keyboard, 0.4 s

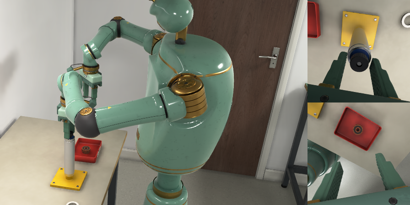R -199 784 1615, 0 100 0, -61 0 79, 54. L -246 834 1401, 0 100 0, -21 0 -98, 38. Base. Camera 1056, 4 43 90, 100 -9 0

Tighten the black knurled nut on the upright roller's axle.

L> a1 q51
